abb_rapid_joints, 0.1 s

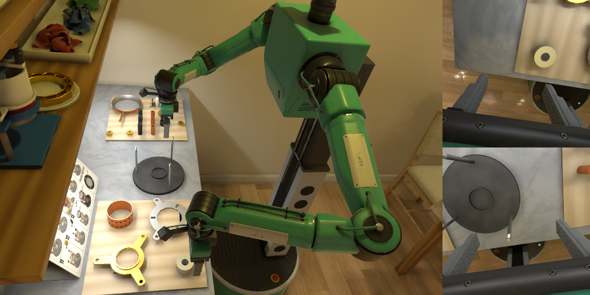R joints 41 25 -58 105 48 -104 62, 509 -90 198, 0 0 -100, 0 -100 0, 110. L joints 3 72 -19 108 68 -82 22, 444 504 202, 0 0 -100, -1 -100 0, 78. Torso joints 902. Base. Camera 562 965 1015, -21 -73 -65, -98 15 14
T_ROB_R: MoveAbsJ [41.1,24.9,-58.4,104.7,48.2,-104.2,61.8], vmax, fine, tool0;
T_ROB_R: g_MoveTo 110.0;
T_ROB_L: MoveAbsJ [3.3,71.6,-18.5,107.7,67.8,-81.8,22.0], vmax, fine, tool0;
T_ROB_L: g_MoveTo 78.0;
Set_torso [902.0];
Set_base [0.0,0.0,0.0];

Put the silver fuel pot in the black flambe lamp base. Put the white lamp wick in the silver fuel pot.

T_ROB_R: MoveAbsJ [41.2,30.9,-57.9,106.3,51.2,-101.7,59.2], vmax, fine, tool0;
T_ROB_L: MoveAbsJ [5.4,67.9,-21.2,107.2,64.4,-82.8,22.1], vmax, fine, tool0;
